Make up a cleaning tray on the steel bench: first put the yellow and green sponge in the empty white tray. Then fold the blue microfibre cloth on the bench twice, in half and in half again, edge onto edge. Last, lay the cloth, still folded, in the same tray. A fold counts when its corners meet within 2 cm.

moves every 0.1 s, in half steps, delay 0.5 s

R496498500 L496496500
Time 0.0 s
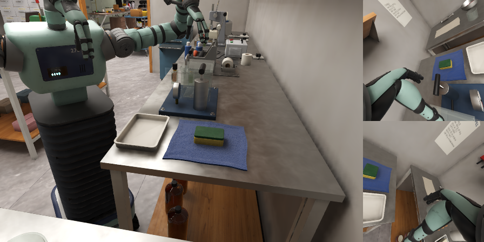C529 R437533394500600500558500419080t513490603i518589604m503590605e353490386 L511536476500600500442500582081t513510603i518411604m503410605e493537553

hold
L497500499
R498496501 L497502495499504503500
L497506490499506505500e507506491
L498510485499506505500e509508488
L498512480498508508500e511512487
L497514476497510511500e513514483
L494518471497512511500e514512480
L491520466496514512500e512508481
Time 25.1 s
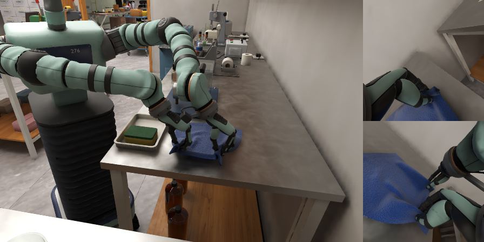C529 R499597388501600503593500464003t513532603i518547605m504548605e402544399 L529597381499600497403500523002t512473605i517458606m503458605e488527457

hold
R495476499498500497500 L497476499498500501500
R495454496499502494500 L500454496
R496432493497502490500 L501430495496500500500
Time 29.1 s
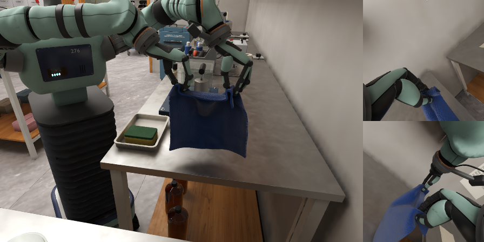C529 R499550383524597495590476464002t513533604i518547605m503548606e393520392 L530549376496599484403500523002t512473605i517458606m503458605e484511460

hold
hold
hold
hold
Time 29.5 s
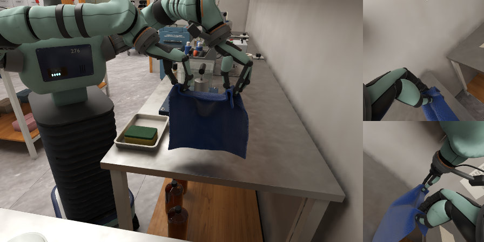C529 R499550383524597495590476464002t513533604i518547605m503548606e393520392 L530549376496599484403500523002t512473605i517458606m503458605e484511460

hold
hold
hold
R498514513 L498514513
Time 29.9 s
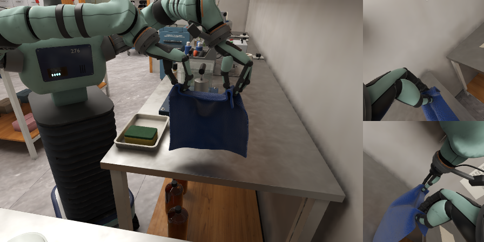C529 R499550383524597495590476464002t513533604i518547605m503548606e393520392 L530549376496599484403500523002t512473605i517458606m503458605e484511460

R501530525498500501500 L501530525e515496521
R504538535499500503500 L504538535
R506542541502500503500 L506540541502500499500
R506540545503500505500 L507540547505500497500
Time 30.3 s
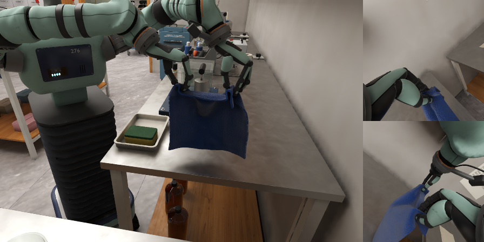C529 R499550383524597495590476464002t513533604i518547605m503548606e393520392 L530549376496599484403500523002t512473605i517458606m503458605e484511460

R506538550502500508500 L506538550506500499500
R505538548502500508500 L506536550509500499500
R505536548502500508500 L506536550509500499500
R506536550504500507500 L505538548508500498500
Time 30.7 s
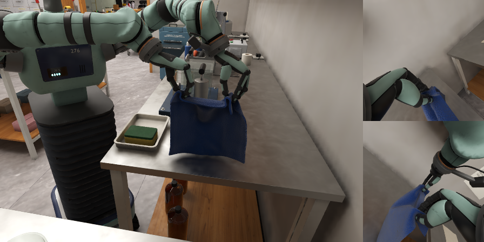C529 R500558389522597495591477464002t513533604i518547605m503548606e395523393 L531558383497599484403500523002t512473605i517458606m503458605e489509468

R506536550504500507500 L505536548508500498500
R505532544502500508500 L505532544507500500500
R503526536 L503526536506500499500
R498514520501500502500 L501512521
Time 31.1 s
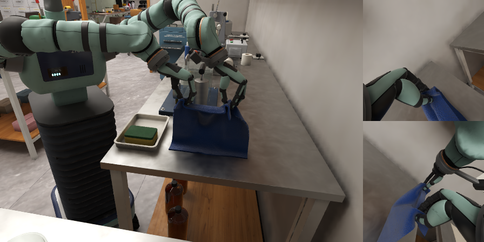C529 R503568400516599497592484464002t513532604i518547605m503548606e400526399 L534568394498599489403500523002t512473605i517458606m503458605e493509476

hold
R496496500 L496496500
hold
hold
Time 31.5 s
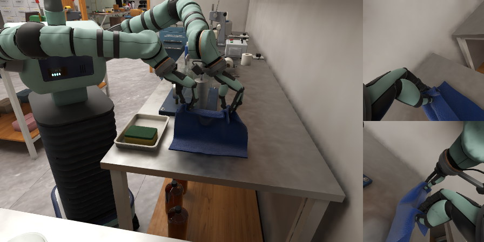C529 R505576410511599499592489464002t513532604i518547605m503547605e404529405 L535576403499600494403501523002t512473605i517458606m503458605e496510482

hold
hold
L497496499
R495494499
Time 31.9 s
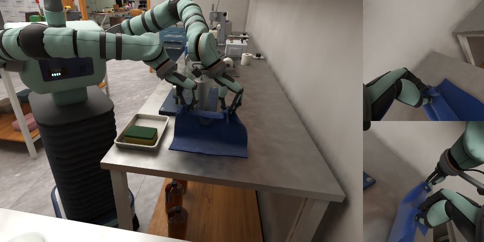C529 R505576410511599499593490464002t513532604i518547605m503547605e405530405 L535576404499600495403501523002t512473605i517458606m503458605e496510482

hold
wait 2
R500514504509498495500 L503510510
R504530507517496490500 L509526518503498501500e513524502
R504540502521496488500 L509536515e515532498
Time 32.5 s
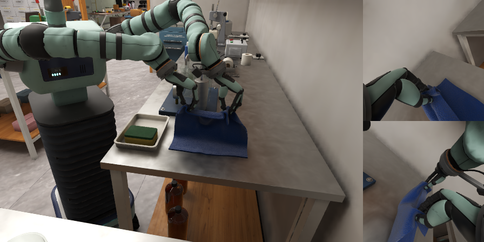C529 R505576410511599499593490464002t513532604i518547605m503547605e405529405 L536576404499600495403501523002t512473605i517458606m503458605e496510482

R502542496519498489500 L507538508503500501500e509528492
R500540488512498497500 L502538496e504526479
R498536480505500504500 L501536486502500499500
R496534477503500505500 L497534479
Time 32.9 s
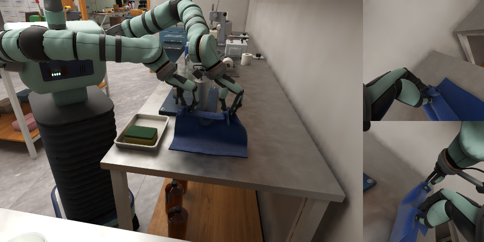C529 R506580411514599506593489464002t513532604i518547605m503547605e404533403 L537579406499600496403500523002t512473605i517458606m503458605e498512483

R495532475503500505500 L495532475
R493524476500500504500 L495524475
R491518477500500504500 L494520478
R490516480502500503500 L492516479501500497500
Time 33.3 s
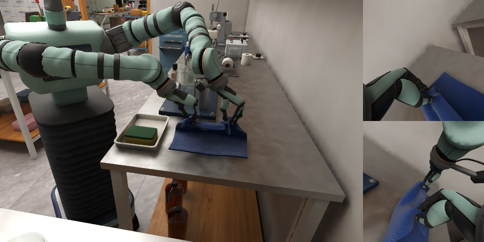C529 R507589409517597516593490464002t513532604i518547605m503547605e404541402 L538589405499600497403499523002t512473605i517458605m503458605e499517480

R491516482502500503500 L493514481
R493514484 L494514482
R491514489499502503500 L495516487
R492514495 L495514496
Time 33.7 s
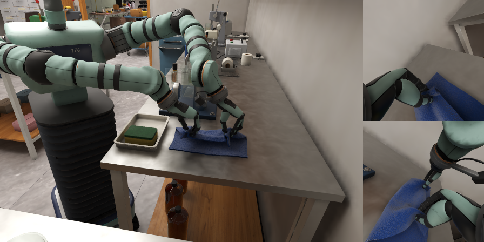C529 R507596403513598517593494464002t513532604i518547605m503547605e405546403 L538596399499600498403499523002t512473605i517458605m503458605e498522473

R493510500 L496510500
R492504502 L497504502
hold
hold
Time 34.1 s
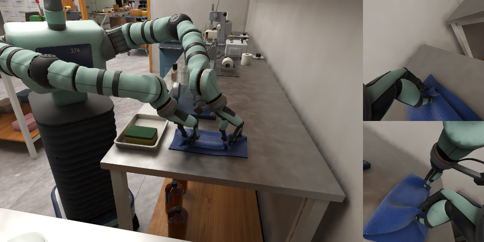C529 R506600399511598518593497464002t513532604i518547605m503547605e406550406 L537600395499600498403500523002t512473605i517458605m503458605e496526469

L498498501
hold
hold
L498488501504500500500
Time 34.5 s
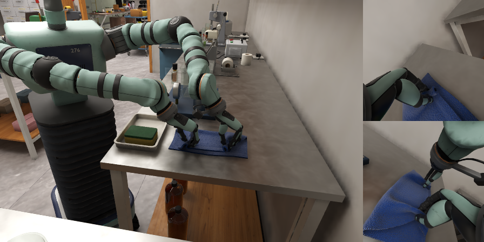C529 R506602399510598518593497464002t513532604i518547605m503547605e406551407 L537602395500600498403500523002t512473605i517458605m503458605e496527468

L499480498507498500500
L499478498507498500500
L497480499507500500500
L491490501
L486502504
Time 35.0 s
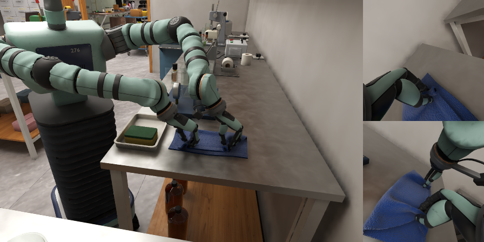C529 R506602399510598518593497464002t513532604i518547605m503547605e406551407 L537601395500600499403500523002t512473605i517458605m503458605e496527468

L484506505
L484506505
L481504504
L481504504
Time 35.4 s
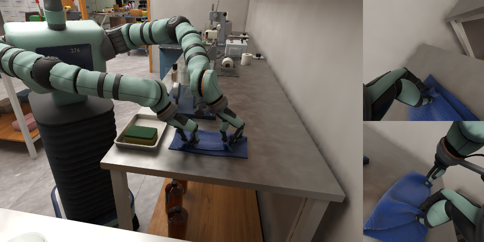C529 R506602399510598518593497464002t513532604i518547605m503547605e406551407 L537598395499600504402498522002t512473605i517458605m503458605e495527466

L483504503
L488504503501500502500
L492500502
hold
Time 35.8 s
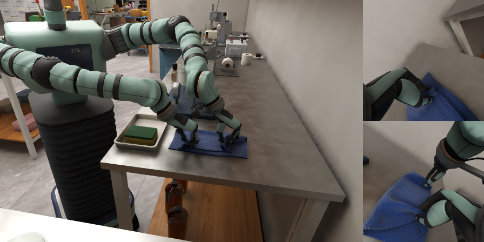C529 R506602399510598518593497464002t513532604i518547605m503547605e406551407 L534600395499600504402498522002t512473605i517458605m503458605e495526467

hold
hold
hold
hold
